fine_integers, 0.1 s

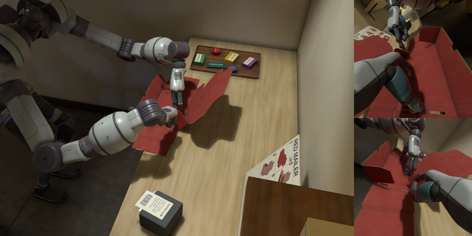R 805 -176 853, 4 9 -100, 37 92 10, 0, tips 44 96 117, 40 135 150, 8 50 80. L 787 60 821, 2 -2 -100, -30 95 -3, 118, tips 21 11 151, 30 -126 155, 6 -128 154. Base. Camera 1090 -1298 1979, -16 72 -67, 97 23 2
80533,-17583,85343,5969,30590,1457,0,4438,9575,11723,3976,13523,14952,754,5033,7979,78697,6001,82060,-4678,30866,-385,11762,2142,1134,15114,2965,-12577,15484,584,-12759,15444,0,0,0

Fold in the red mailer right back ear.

81383,-14561,84195,8079,30070,1323,0,4430,9587,11705,4044,13647,14937,751,4997,8035,78629,5900,80357,-4665,31069,-37,10276,2263,524,15276,2967,-12797,15456,597,-12640,15571,-2,-1,-1
